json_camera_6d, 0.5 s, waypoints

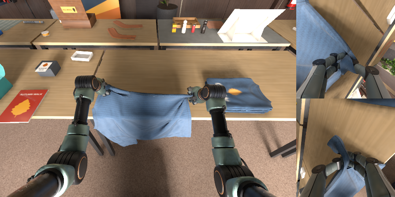R 243 -15 803, -11 4 99, 46 89 2, 0, tips 0 -6 143, 12 8 144, -12 8 144. L -244 -62 817, 6 0 100, -29 -96 2, 0, tips 0 5 142, 12 -8 145, -12 -7 145. Base. Head 0 49. Camera 1485, 0 -66 -75
{"right": {"position": [0.243, -0.015, 0.803], "rotation": [0.878, -0.464, 0.116, 0.465, 0.885, 0.021], "gripper": 0.000, "thumb": [0.000, -0.006, 0.143], "index": [0.012, 0.008, 0.144], "middle": [-0.012, 0.008, 0.144]}, "left": {"position": [-0.244, -0.062, 0.817], "rotation": [-0.955, 0.291, 0.056, -0.291, -0.957, 0.022], "gripper": 0.000, "thumb": [0.000, 0.005, 0.142], "index": [0.012, -0.008, 0.145], "middle": [-0.012, -0.007, 0.145]}, "base": [0.000, 0.000, 0.000], "head": [0.000, 0.851]}

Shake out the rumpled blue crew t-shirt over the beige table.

{"right": {"position": [0.244, -0.025, 0.830], "rotation": [0.880, -0.458, 0.124, 0.462, 0.887, -0.001], "gripper": 0.000, "thumb": [0.000, 0.012, 0.132], "index": [0.012, -0.008, 0.137], "middle": [-0.012, -0.008, 0.137]}, "left": {"position": [-0.243, -0.073, 0.852], "rotation": [-0.958, 0.282, 0.045, -0.281, -0.959, 0.034], "gripper": 0.000, "thumb": [0.000, -0.013, 0.132], "index": [0.012, 0.008, 0.137], "middle": [-0.012, 0.008, 0.138]}, "base": [0.000, 0.000, 0.000], "head": [0.001, 0.848]}
